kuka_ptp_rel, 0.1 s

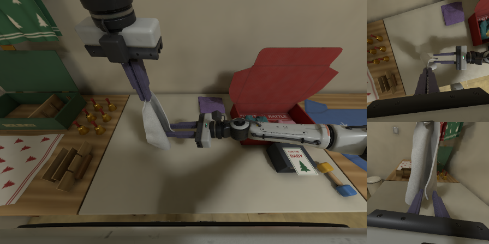R joints 69 44 -100 107 -21 9 -95, 447 52 142, 21 93 -31, 98 -22 0, 31. L joints 134 30 -108 104 120 -84 62, 421 105 340, 14 -1 -99, -11 -99 0, 4. Torso joints 346. Base. Head 0 50. Camera 147 0 551, 64 0 -77, 0 -100 0

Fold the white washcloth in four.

R: GRIP(15.8)
L: GRIP(0.0)
